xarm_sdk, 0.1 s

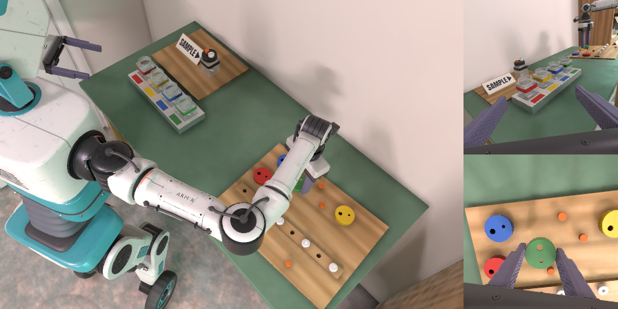R 336 -606 61, 1 0 -100, -57 -82 0, 56. L 444 202 118, 33 -92 -21, -94 -33 0, 128. Base. Camera -199 -640 996, 48 23 -84, 43 -90 0
right.set_servo_cartesian([336.0, -605.6, 61.4, -179.9, -0.3, -34.5])
right.set_gripper_position(374)
left.set_servo_cartesian([444.1, 202.3, 118.5, -179.9, -77.9, -70.5])
left.set_gripper_position(850)
base.move(0.0, 0.0, 0.0)

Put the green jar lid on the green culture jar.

right.set_servo_cartesian([342.6, -576.2, 72.8, -180.2, -0.1, -28.6])
right.set_gripper_position(359)
